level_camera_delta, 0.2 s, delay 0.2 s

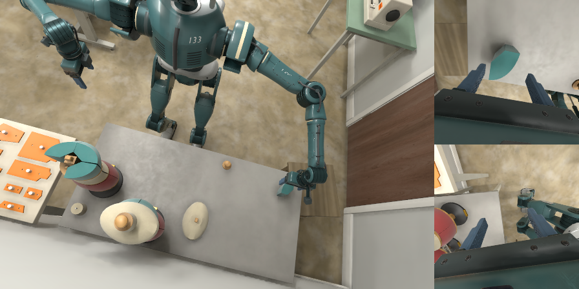R -382 787 541, 0 100 0, 10 0 100, 79. L 481 973 183, 0 100 0, -97 0 25, 79. Base. Camera 1835, 14 93 34, 99 -15 0

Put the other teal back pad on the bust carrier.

R499501500500500500500 L499499500501500499500 B499504512
